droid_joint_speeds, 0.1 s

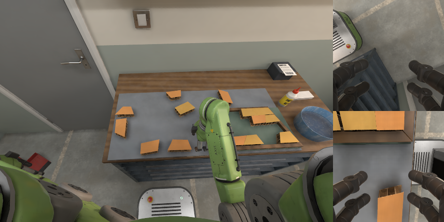R joints -6 -57 87 84 117 151 -58, 348 -164 83, 0 0 -100, -100 -2 0, 57, tips 18 -37 147, 18 36 146, -18 36 146, -18 -36 147. L joints 66 -32 90 60 74 -163 -111, 228 529 117, 0 -1 -100, 48 88 0, 56, tips 18 36 146, 18 -36 146, -18 -36 147, -18 37 147. Torso joints 755. Base. Head -3 56. Camera 102 3 710, 56 -3 -83, -5 -100 0

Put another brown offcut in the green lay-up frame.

[0.00, 0.00, 0.00, 0.00, 0.00, 0.00, 0.00, 0.55, 0.000, 0.000, 0.000, 0.000, 0.000, 0.000, 0.000, 0.000, 0.000, 0.000, 0.000, 0.000, 0.00, 0.00, 0.00, 0.00, 0.00, 0.00, 0.00, 0.56, 0.000, 0.000, 0.000, 0.000, 0.000, 0.000, 0.000, 0.000, 0.000, 0.000, 0.000, 0.000, 0.000, 0.000, 0.136, 0.00, 0.00, 0.00]
